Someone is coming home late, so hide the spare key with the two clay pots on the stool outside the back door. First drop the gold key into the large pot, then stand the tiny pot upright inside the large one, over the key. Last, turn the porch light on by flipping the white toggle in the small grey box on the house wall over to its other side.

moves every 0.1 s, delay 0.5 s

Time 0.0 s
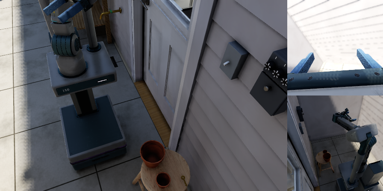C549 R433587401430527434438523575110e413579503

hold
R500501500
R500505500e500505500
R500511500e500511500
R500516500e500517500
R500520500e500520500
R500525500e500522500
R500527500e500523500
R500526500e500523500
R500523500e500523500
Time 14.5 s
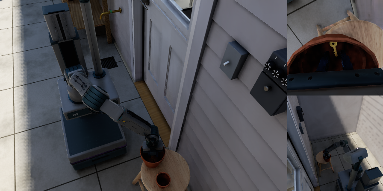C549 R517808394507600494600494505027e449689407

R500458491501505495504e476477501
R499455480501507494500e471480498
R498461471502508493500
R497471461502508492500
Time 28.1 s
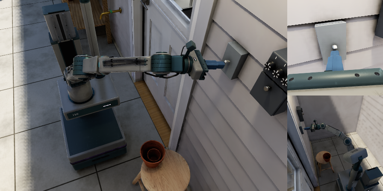C549 R573636402598513512512500401000e439659425

R471502489
R480501493
R491501497
hold
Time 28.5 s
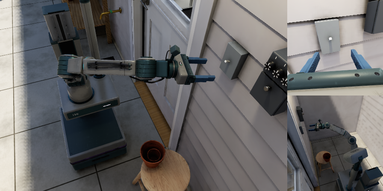C549 R559637396598513512512500401080e424656422

R500500500
hold
hold
hold
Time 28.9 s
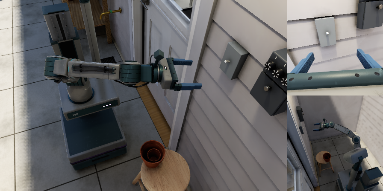C549 R547638392598514512512500401110e413656420

hold
hold
hold
hold
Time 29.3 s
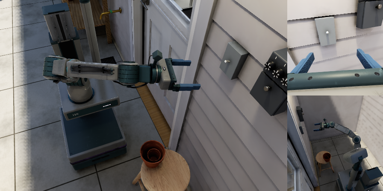C549 R547638392598514512512500401110e413656420

hold
hold
hold
hold
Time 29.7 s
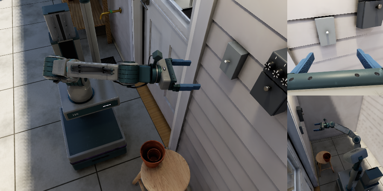C549 R547638392598514512512500401110e413656420

done
